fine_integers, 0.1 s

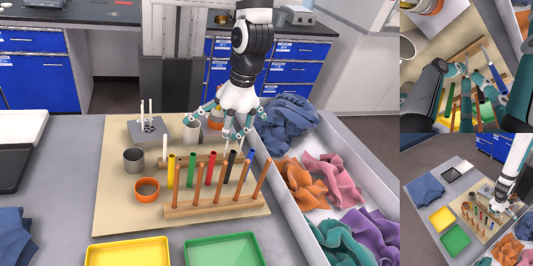R 504 79 128, 0 0 -100, 100 0 0, 16, tips 0 -16 146, 112 -37 129, 10 13 147, -10 13 146, -113 -36 129. Camera 995 -156 548, -74 23 -63, 21 97 11
50404,7851,12845,22154,22236,9,1635,0,-1641,14602,11225,-3653,12920,992,1298,14686,-950,1260,14618,-11277,-3619,12915

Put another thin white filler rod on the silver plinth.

50399,7850,12841,22157,22235,11,1008,0,-1341,14702,11183,-3653,12969,642,948,14687,-700,1010,14718,-11225,-3617,12973
